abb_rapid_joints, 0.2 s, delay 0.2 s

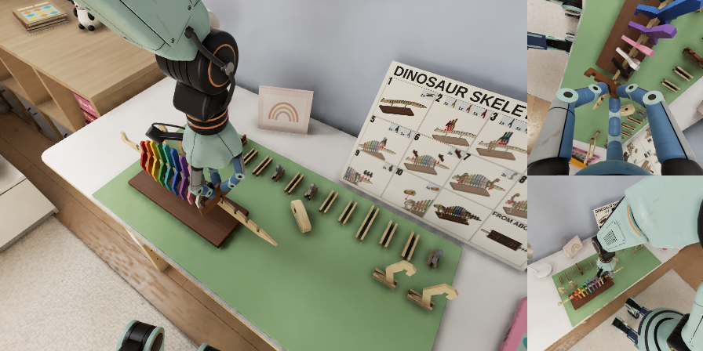R joints 12 12 122 5 36 2, 361 -78 166, -1 2 -100, 95 -31 -1, 12, tips 0 -21 147, 10 5 146, -9 4 145. Torso joints 168. Base. Camera 69 -253 600, 60 18 -78, 29 -96 0
MoveAbsJ [12.1,12.0,122.2,5.3,35.8,2.0], vmax, fine, tool0;
g_MoveTo 11.8;
Set_thumb [0.0,-20.8,146.6];
Set_index [9.7,5.0,145.7];
Set_middle [-9.1,4.3,145.4];
Set_torso [167.9];
Set_base [0.0,0.0,0.0];

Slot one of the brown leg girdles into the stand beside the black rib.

MoveAbsJ [12.9,13.4,121.6,6.9,35.6,-1.0], vmax, fine, tool0;
g_MoveTo 0.0;
Set_thumb [0.0,-20.9,146.7];
Set_index [6.6,4.4,144.5];
Set_middle [-5.4,3.7,144.0];
Set_base [0.0,-0.1,0.0];
